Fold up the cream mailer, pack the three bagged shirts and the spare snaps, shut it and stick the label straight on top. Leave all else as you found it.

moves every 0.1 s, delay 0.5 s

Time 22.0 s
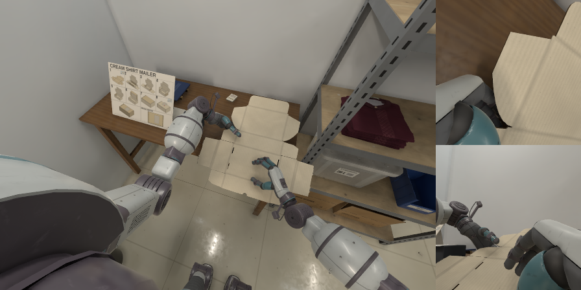C553 R545681349439559553514442580058t521519653i530597655m506597654e626630205 L527672398574528439479423439055t522481654i530405655m506405655e444642305

R504502506481500507500 Li500499500m500499500
R503504505482501508500t501501500m499499501
R502506504484501508500
R501508503485501508500
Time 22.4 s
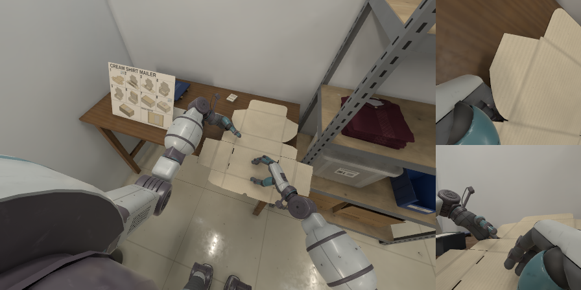C553 R545681350434565538517464592059t521518654i530597655m506598654e603644195 L527671398574528439479423439048t522477653i530409654m506409654e444642306

R501509503484501508500m497500502 Li500504500
R500511503483501508500 L501501502
R500513502483500508500 L501503504i500506499
R499513500486500506500 L500502502505500499500i501507499
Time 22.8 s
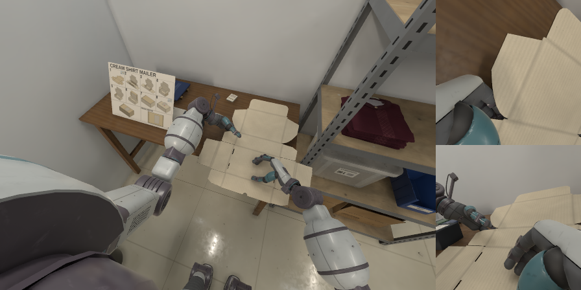C553 R546680351427564524520488597058t521519654i530597655m508597653e599647200 L527672398574528439479423439050t522477654i530405655m506408654e444642305

Rm495501503 L499500497512500497500i501508499
L497498493517500495500
Rm494501503 L496496491518500495500i500507499
L496496490518500495500i500507499
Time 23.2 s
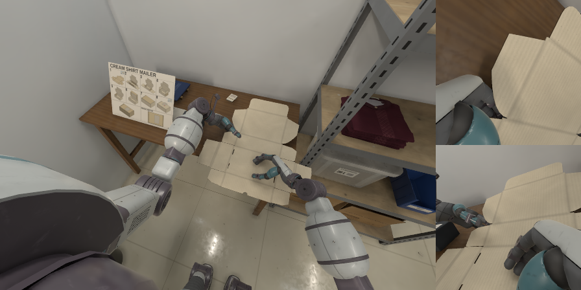C553 R547679353420558514522507597058t521519654i530597655m509596653e599647206 L527673398574528439479423439050t522477654i529404655m506408654e444642306

Rm493502503 L496498490518501495500
L497499491518501495500e486510472
Rm493503502 L497500491518501495500e478507475
Rm492504502 L496501490518500494500i499506500e478506475
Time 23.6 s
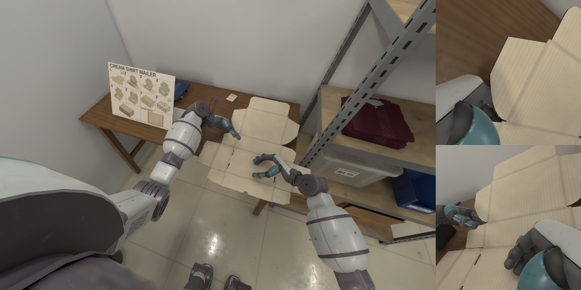C553 R547679353419557512522512597057t521519654i530597655m509596654e599647207 L526673396576536446477438425049t522477654i530407655m506408654e441646297

Rm492504502 L496502489518500494500
Rm491504502 L497503489518500495500
L497504490518501495500
Rm492505502 L497507490518501495500i500505499
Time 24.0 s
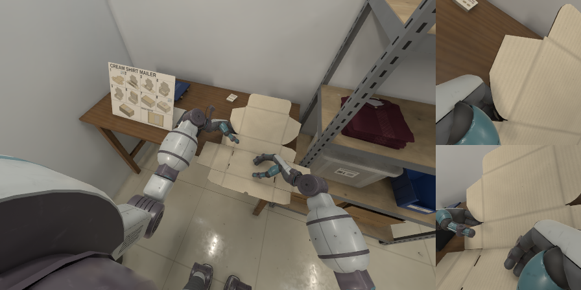C553 R547679353418557512522511597057t521519654i530597655m508595655e599647207 L525673393578544454473457414049t522477654i530408654m506408654e434650287

L497508491519500495500
L498508491519500494500e496505476
Rm492506502 L498508492518501494500e489502482
L497510492518501495500e491501484
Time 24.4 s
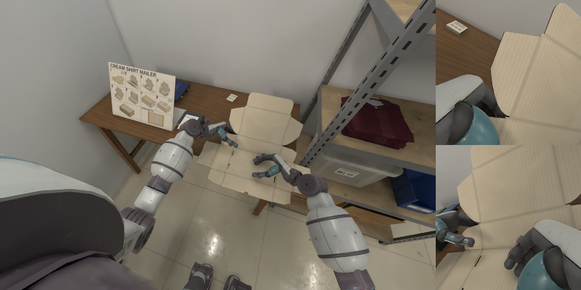C553 R547679353418557512522511597057t521519654i530597655m506595654e600647207 L523674389580549466471483406049t522477654i529408655m506408654e431653276

L497510494518501495500i500507499e496501485
Rm493506502 L498511494518500495500e498502487
Rm493507502 L498512496518500495500e500502490
L498511497513500496500e502502493
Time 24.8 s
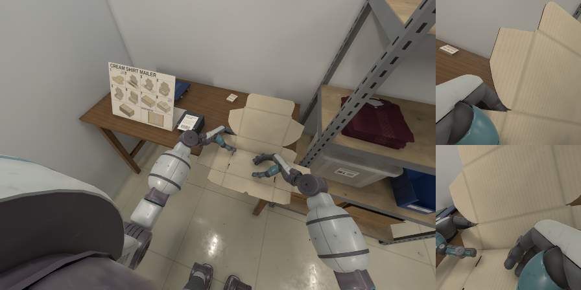C553 R546679353418556512522511597057t521519654i530597655m506596654e599647207 L522678386584550480470513406049t522477654i530407655m506408654e428655267

Lt494502500
Rm494506503 L502507500502500499500t491504500i500507499
Lt489506500
Lt487506500
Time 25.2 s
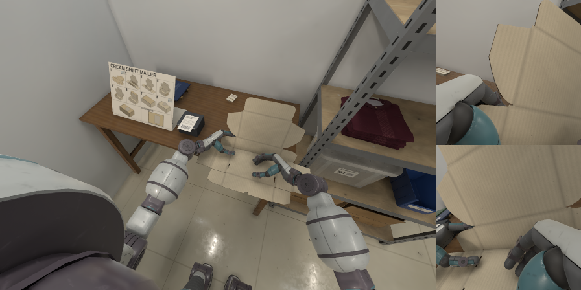C553 R546679353418556512522511597057t521519654i530597655m505596654e600647208 L521680385587549492471538412047t526474653i530407655m506408654e427655262

Lt486507500
L500502505t485508500
L498495512t483508499
L493491522t482508499
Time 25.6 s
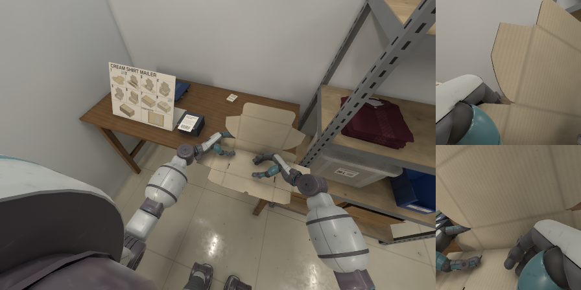C553 R546679353418557512522511597058t521519654i530597655m505597654e600647208 L520681384588547495472543414045t529473653i530407655m506408654e427655262

L488491530t484506499i501504499
Rm494507503 L478492532503500504500t491504499
L467491529504500511500t497502500i501501500
L459489525506500515500t501500500i500499500
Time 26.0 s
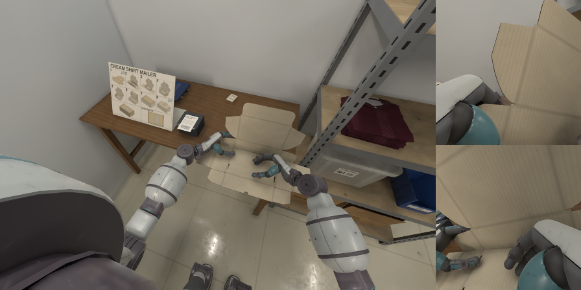C553 R546679353418557512522511597058t521519654i530597655m506597654e599647208 L520680386588547494472543414046t525476653i530410654m506408654e426655263

Rm494509503 L457488522506500516500t506499500i500497500m500499500
R499506496500500499500t500498499i500502500m494511502 L467487510507503515500t508501501i499492501m500495501
R499492495507500498500t500498500m493512502 L482480495510507513500t507505501i499488501m500492500
R500483487513501497500 L495476482512510511500t504507501i500488501m500490500
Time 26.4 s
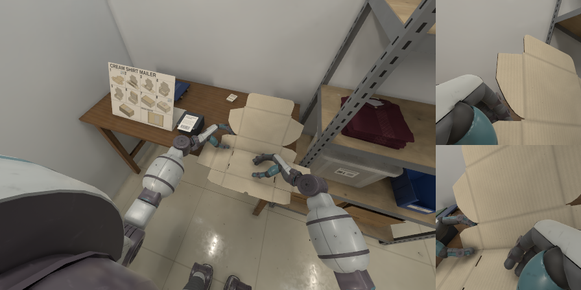C553 R546679353418557512522511597057t521519654i530597655m506596654e599647207 L511676397585553496469544416050t512481652i530413654m506408654e421652272

R501480475516502497500m499505500 L499474477512511511500i500492500
R500489463517502498500m505495499 L500476474512512511500m500497500
R499496459518501498500m506492498e508485449 L503478473512512510500
R499500462518500498500e513482456 L509484476510511509500
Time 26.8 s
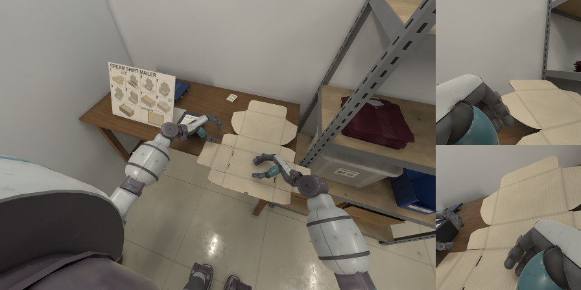C553 R546676350420557516522503597064t521517653i530598655m500605656e599647203 L497668399570571500454546424061t521483653i530402655m506401655e406646276

R500502467516501498500e512483463 L515491480509510509500
R501504470513501498500e490493464 L518497482508510509500
R500503469514501498500e452508460 L522501483509510508500
R498502466515501498500e425514458 L524503483509510508500
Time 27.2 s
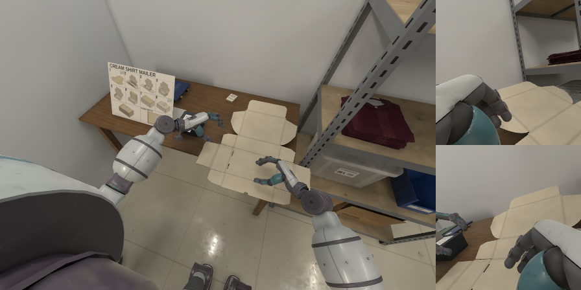C553 R547671340422556530524481595063t521517654i530599655m504602655e601643186 L497659391560580503438549439070t521487654i530397655m506397654e396641277

R497511465516501498500e418514465 L527507482510510509500
R498519471518501498500e417513480 L529503483511511510500
R498532479518501498500e423514498 L531508482511511511500
R498538490519501498500e443514514 L531505484512512510500
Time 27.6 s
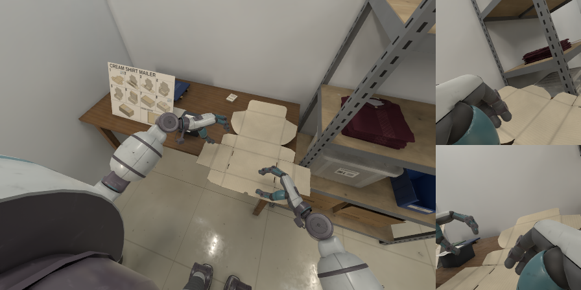C553 R548670328425551542523460589062t521517654i530599655m505600654e596641170 L503656384550586507424548456070t521487654i530397655m506397654e392639279

R498532497514501498500e472510517 L530508483511512510500
R499518500507500499500 L530507484512512511500
L530508484512511511500
L529512485512511511500
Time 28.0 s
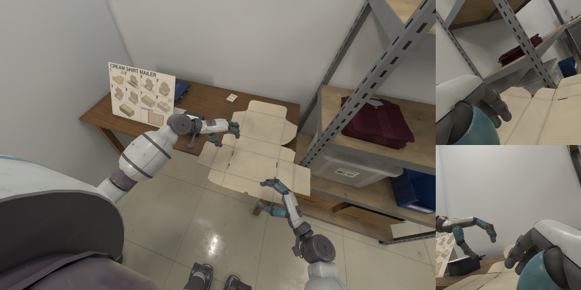C553 R548676317428541555523439576062t521517654i530599655m505599654e564646161 L515658377539591514413542475070t521487654i530396655m506397654e396639284

L525519488511511510500
L519526492511512510500
L513532497512512510500
L509534500512511510500
